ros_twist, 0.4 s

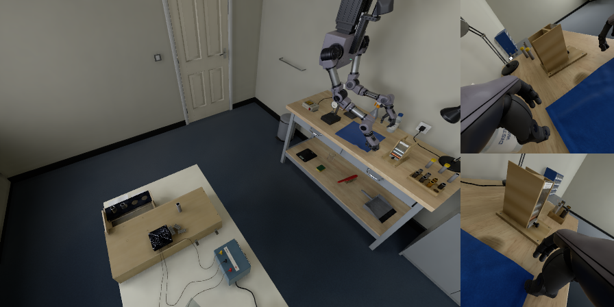R 589 -119 954, -4 19 -98, 100 7 -3, 46, tips 15 17 125, 23 77 126, 5 79 125, -11 40 66, -27 38 60. L 533 186 1018, -6 -10 -99, -99 10 5, 46, tips 15 -17 125, 23 -77 126, 5 -79 125, -11 -40 66, -27 -38 60. Base. Camera 925 -1834 2192, -57 42 -71, 61 80 -1

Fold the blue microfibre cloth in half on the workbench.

right_twist: {linear: {x: -0.012, y: 0.002, z: -0.028}, angular: {x: 0.04, y: 0.01, z: 0.01}}
right_gripper: {position: 0.038}
right_thumb: {thumb_x: 0.000, thumb_y: 0.001, thumb_z: 0.000}
right_index: {index_x: -0.002, index_y: -0.013, index_z: 0.000}
right_middle: {middle_x: 0.000, middle_y: -0.004, middle_z: 0.000}
right_ring: {ring_x: 0.000, ring_y: 0.000, ring_z: 0.000}
right_little: {little_x: 0.000, little_y: 0.000, little_z: 0.000}
left_twist: {linear: {x: 0.089, y: -0.033, z: -0.147}, angular: {x: -0.01, y: 0.00, z: 0.01}}
left_gripper: {position: 0.038}
left_thumb: {thumb_x: 0.000, thumb_y: -0.001, thumb_z: 0.000}
left_index: {index_x: -0.002, index_y: 0.013, index_z: 0.000}
left_middle: {middle_x: 0.000, middle_y: 0.004, middle_z: 0.000}
left_ring: {ring_x: 0.000, ring_y: 0.000, ring_z: 0.000}
left_little: {little_x: 0.000, little_y: 0.000, little_z: 0.000}
cmd_vel: {linear: {x: 0.000, y: 0.000}, angular: {z: 0.000}}
